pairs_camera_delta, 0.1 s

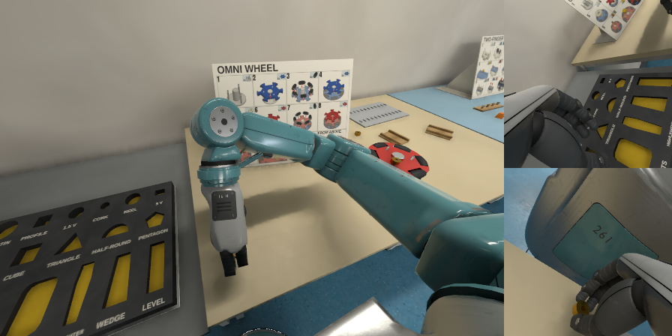R -30 149 309, 0 74 67, 10 67 -74, 14, tips 15 32 124, 24 62 125, 6 61 125. L -424 152 145, 0 72 70, -22 68 -70, 31, tips 15 -24 125, 24 -70 126, 6 -70 125. Base. Head -23 44. Camera 383, 0 -72 -70

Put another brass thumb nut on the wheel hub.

R: position x=+49 y=-22 z=+1 rotation rx=+0.0 ry=+2.9 rz=+2.8 grip=-14 thumb thumb_x=+1 thumb_y=+9 thumb_z=-3 index index_x=-1 index_y=-5 index_z=-1 middle middle_x=+0 middle_y=-5 middle_z=-2 | L: position x=+0 y=+0 z=+0 grip=-1 thumb thumb_x=+0 thumb_y=+0 thumb_z=+0 middle middle_x=+0 middle_y=+1 middle_z=+0 | base forward=+0 left=+0 turn_left=+0.0 | head pan=+0.2 tilt=+0.0
